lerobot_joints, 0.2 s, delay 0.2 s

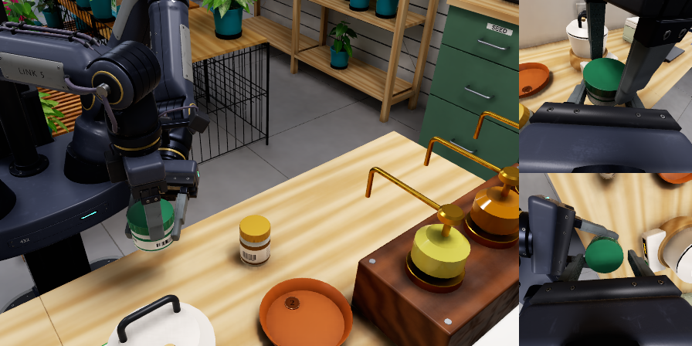R joints -45 54 -18 48 -2 90 136, 519 77 142, 0 0 -100, 97 -24 0, 82. L joints 4 19 8 124 123 26 17, 519 78 103, 71 -60 -36, -65 -76 0, 60. Torso joints 438. Camera 1063 -119 624, -65 48 -59, 59 80 0
{"right_j1.pos": -44.6, "right_j2.pos": 53.5, "right_j3.pos": -18.2, "right_j4.pos": 48.4, "right_j5.pos": -2.4, "right_j6.pos": 90.4, "right_j7.pos": 136.4, "right_grip.pos": 74, "left_j1.pos": 4.1, "left_j2.pos": 18.7, "left_j3.pos": 8.3, "left_j4.pos": 123.8, "left_j5.pos": 123.1, "left_j6.pos": 26.5, "left_j7.pos": 17.2, "left_grip.pos": 54, "t1.pos": 438.2}

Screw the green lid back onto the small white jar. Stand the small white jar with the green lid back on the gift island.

{"right_j1.pos": -44.8, "right_j2.pos": 53.4, "right_j3.pos": -18.2, "right_j4.pos": 45.6, "right_j5.pos": -2.4, "right_j6.pos": 93.2, "right_j7.pos": 136.4, "right_grip.pos": 75, "left_j1.pos": 4.0, "left_j2.pos": 18.7, "left_j3.pos": 8.4, "left_j4.pos": 123.6, "left_j5.pos": 123.1, "left_j6.pos": 26.1, "left_j7.pos": 17.4, "left_grip.pos": 45, "t1.pos": 438.2}
